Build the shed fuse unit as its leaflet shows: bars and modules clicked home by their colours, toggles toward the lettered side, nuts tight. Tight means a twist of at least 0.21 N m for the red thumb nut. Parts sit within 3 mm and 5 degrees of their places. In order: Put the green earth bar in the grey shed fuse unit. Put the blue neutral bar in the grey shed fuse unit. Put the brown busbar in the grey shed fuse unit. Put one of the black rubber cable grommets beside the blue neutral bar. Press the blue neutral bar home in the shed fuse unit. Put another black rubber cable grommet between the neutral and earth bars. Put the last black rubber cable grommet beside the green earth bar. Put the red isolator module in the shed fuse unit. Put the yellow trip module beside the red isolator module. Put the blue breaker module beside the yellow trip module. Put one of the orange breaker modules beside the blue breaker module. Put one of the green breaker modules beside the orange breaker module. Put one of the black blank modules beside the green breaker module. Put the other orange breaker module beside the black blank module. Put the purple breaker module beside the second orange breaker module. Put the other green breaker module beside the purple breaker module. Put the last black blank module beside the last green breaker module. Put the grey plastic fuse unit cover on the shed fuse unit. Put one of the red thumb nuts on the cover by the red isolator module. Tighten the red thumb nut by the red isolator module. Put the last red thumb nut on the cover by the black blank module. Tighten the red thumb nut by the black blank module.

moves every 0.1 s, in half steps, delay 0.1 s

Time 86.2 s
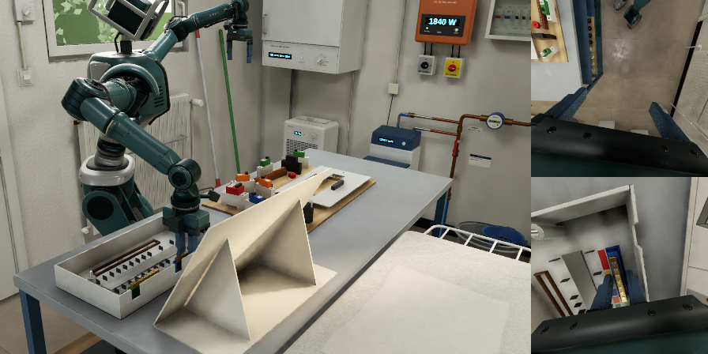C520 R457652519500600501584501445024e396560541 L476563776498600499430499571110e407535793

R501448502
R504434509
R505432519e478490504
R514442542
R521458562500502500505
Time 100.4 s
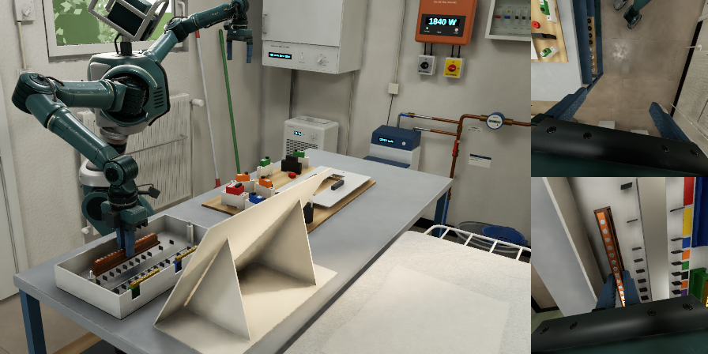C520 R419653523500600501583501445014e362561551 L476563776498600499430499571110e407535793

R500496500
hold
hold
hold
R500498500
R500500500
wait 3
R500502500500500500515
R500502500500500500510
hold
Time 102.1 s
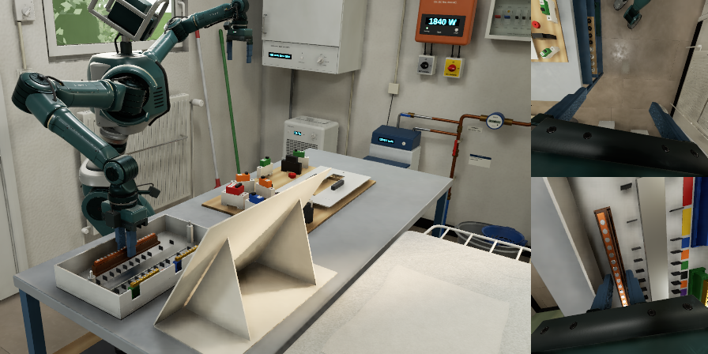C520 R419652523500600501583501445024e361560552 L476563776498600499430499571110e407535793

R503438503e488480513
R508428510500502500500e488476513
R519434527501508502500e493478511
R531448544500514500500e503480503
R546468566500520500505e515486494
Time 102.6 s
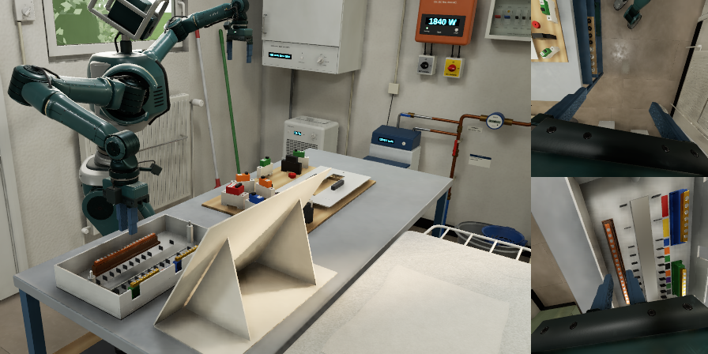C520 R422636526500600501581501442024e359555554 L476563776498600499430499571110e407535793

R558484581500526500500e527490486
R563498587502528499503
R564500591502530499500
R564500591500530500500
R563502587500528500500
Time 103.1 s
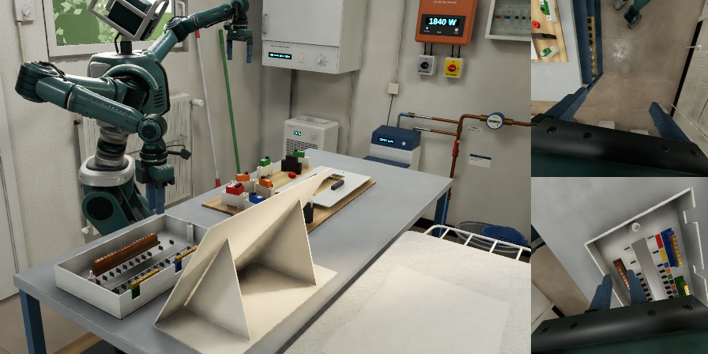C520 R437633548500600501565501424027e369553549 L476563776498600499430499571110e407535793

R563502587502528499500e571524467
R564500589502530499500e580532468
R566500589500530500504e589534471
R566502589500530500500
R564502589500530500500
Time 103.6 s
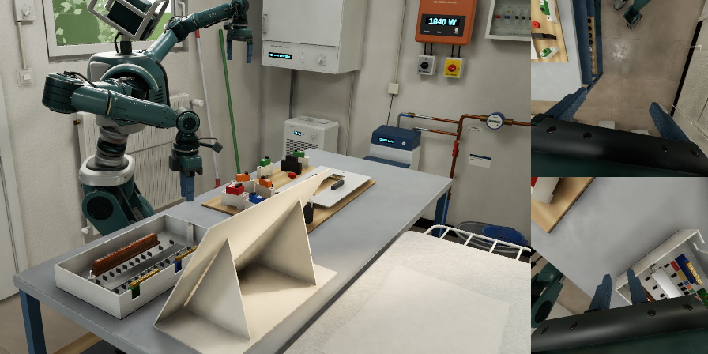C520 R454633572500600501544501410031e392561541 L476563776498600499430499571110e407536793

R562502590502530499500
R562502590502528499500
R566500590500530500500
R566498589500530500504
R564498589500528500500e613546534
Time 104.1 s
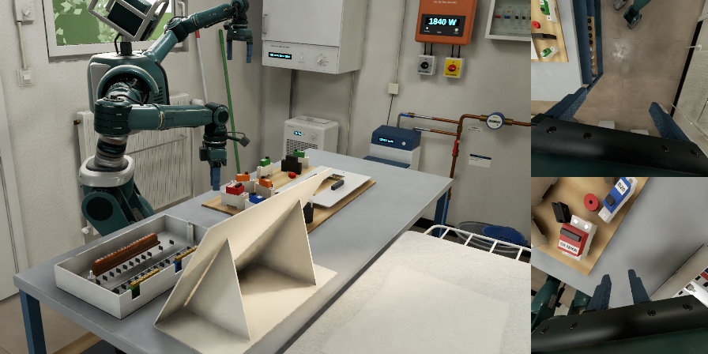C520 R472633596501600501519501402031e422576543 L476563776498600499430499571110e407536793

R564498589499528498505
R567500592499530498500
R567502592500530500500
R567502592500528500500
R564502591499528498500
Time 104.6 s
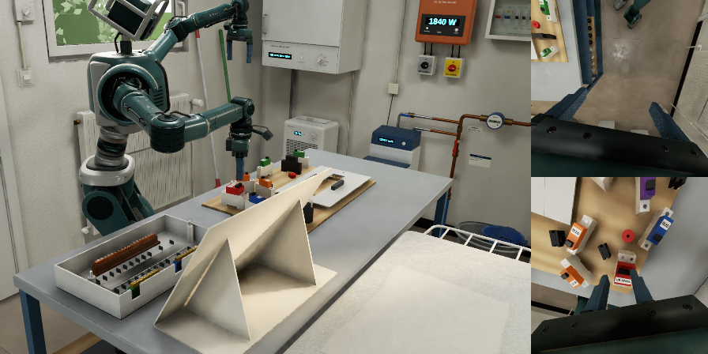C520 R489633620501600501492501400037e450586559 L476563776498600499430499571110e407535793

R563502587501528497500
R562506584502528499503
R553516572500524500500e552508570
R541520557499518498500
R527514537501512497500
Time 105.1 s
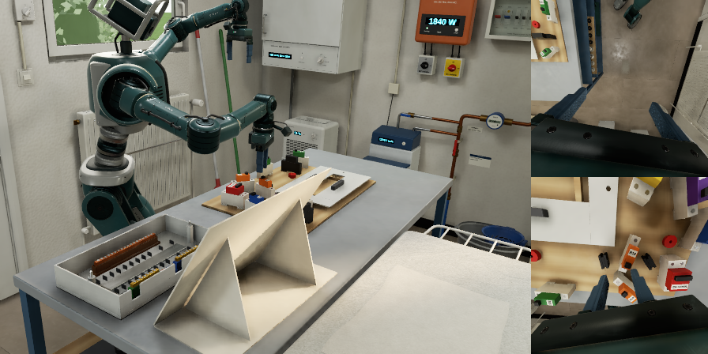C520 R505635641501600500469500405040e466589578 L476563776498600499430499571110e407536793

R514508520
R507504506500502500500
hold
R500500500
hold
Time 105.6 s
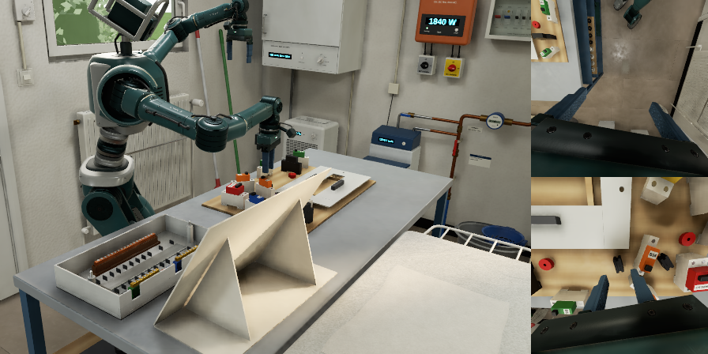C520 R508637645501600500465501406040e467590581 L476563776498600499430499572110e407535793

hold
hold
R500506500500500500497
R501512502500498500489
R501526502
R501536502500496500500
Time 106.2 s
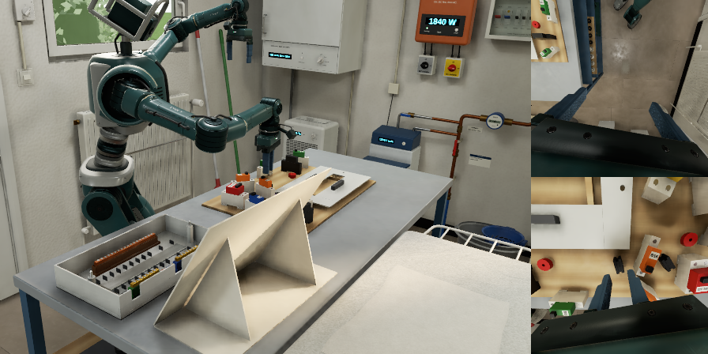C520 R508639645501600500466501406029e467591581 L476563776498600499430499571110e407535793

R501548502
R501550502
R500548500
R500542500500498500503
R500532500
